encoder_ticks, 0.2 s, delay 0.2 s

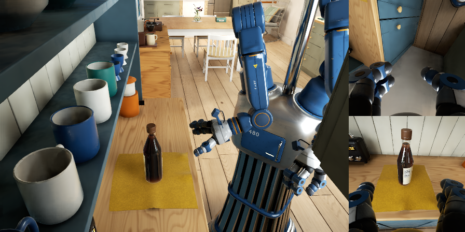R joints -29 59 -3 117 -100 78 -107, 489 -115 1078, 61 -68 -40, -74 -67 0, 114, tips 0 -69 116, 15 67 117, -15 68 117. L joints -40 43 -61 128 105 23 -137, 470 230 1075, 47 -4 -88, -76 49 -43, 48, tips 0 36 116, 15 -34 117, -15 -34 117. Torso joints 330. Camera 1069 286 1588, -64 -57 -51, -66 75 1
1720,2720,2017,3374,910,2940,826,114,0,-69,116,15,67,117,-15,68,117,1594,2538,1353,3508,3246,2313,486,48,0,36,116,15,-34,117,-15,-34,117,330

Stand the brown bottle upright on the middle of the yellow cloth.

1721,2707,2023,3381,916,2933,818,114,0,-69,116,15,67,117,-15,68,118,1594,2537,1353,3509,3247,2313,485,48,0,35,116,15,-34,117,-15,-34,117,330
